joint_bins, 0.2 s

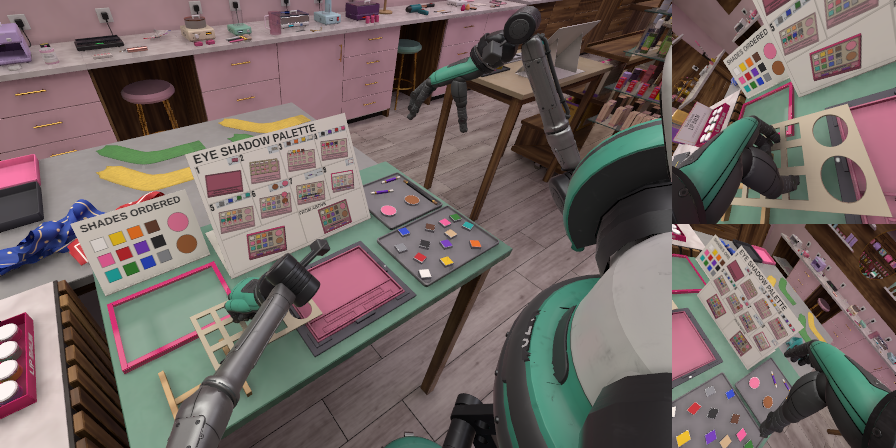R joints 6 54 41 117 64 -106 1, 363 -473 332, 0 0 -100, 100 0 0, 96, tips 15 -12 123, 21 106 124, 4 106 125, -13 107 122, -28 104 102. L joints 73 23 -97 94 -146 71 -94, 498 -8 61, 0 0 -100, -100 -1 0, 25, tips 15 -17 124, 16 -71 125, 6 -45 63, -10 -42 56, -22 -41 51. Torso joints 380. Base. Camera 171 262 658, 39 -65 -66, -85 -53 3

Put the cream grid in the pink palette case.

128 128 128 128 128 128 128 255 128 128 128 128 128 128 128 128 128 128 128 128 128 128 128 128 123 128 126 128 130 129 27 130 128 127 128 128 128 128 128 128 128 127 128 128 128 128 128 128 128 128
